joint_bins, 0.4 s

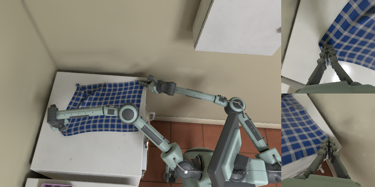R joints 92 -23 -90 56 -118 44 38, 588 428 871, 47 64 -61, 81 -59 0, 1. L joints 123 46 90 54 63 81 122, 262 836 869, 9 7 -99, 65 -76 0, 0. Torso joints 249. Camera -124 434 2070, 47 0 -88, 6 -100 3

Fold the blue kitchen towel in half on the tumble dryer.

128 128 128 128 128 128 128 2 131 145 123 106 127 133 131 0 128
